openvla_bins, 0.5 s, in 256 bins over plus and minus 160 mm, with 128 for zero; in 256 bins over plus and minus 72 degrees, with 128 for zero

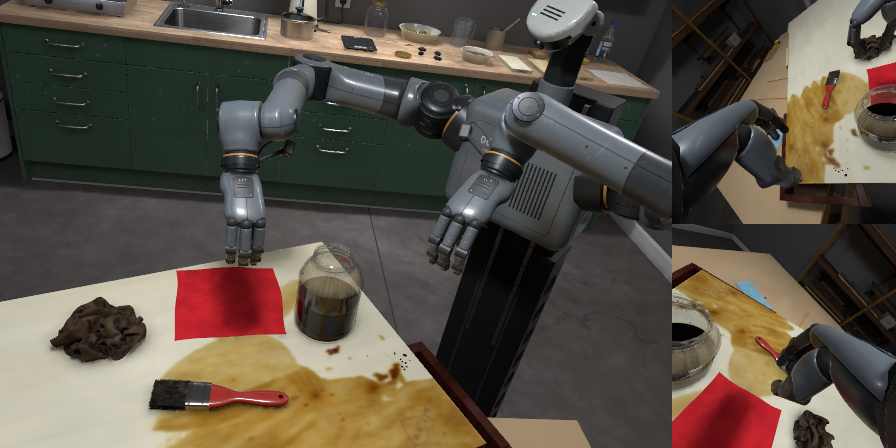R -152 47 986, -15 84 52, 21 54 -81, 22, tips 17 27 123, 25 66 125, 6 66 124, -14 66 121. L 186 41 916, -14 83 54, 61 -36 71, 58, tips 17 -10 124, 27 -84 125, 6 -84 125, -16 -84 121. Camera 1684, 14 -84 -53

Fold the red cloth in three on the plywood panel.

124 150 142 128 128 127 58 128 128 128 128 128 128 128 128 128 128 128 128 128 128 128 128 128 128 153 128 128 128 128 128 128 128 128 128 128 128 128
